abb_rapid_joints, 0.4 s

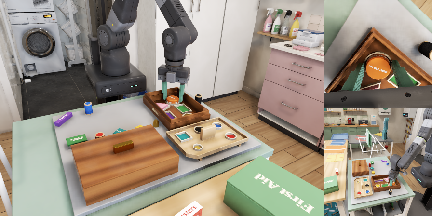R joints -22 39 99 0 42 67, 487 107 39, 0 0 -100, 70 71 0, 53. Torso joints 455. Base. Camera 1202 -292 435, -79 39 -48, 43 90 2
MoveAbsJ [-22.4,38.5,99.2,0.4,42.0,66.7], vmax, fine, tool0;
g_MoveTo 53.3;
Set_torso [455.0];
Set_base [0.0,0.0,0.0];

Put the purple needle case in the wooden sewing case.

MoveAbsJ [-22.4,37.4,99.0,0.4,43.3,66.7], vmax, fine, tool0;
Set_base [-0.1,0.2,0.0];
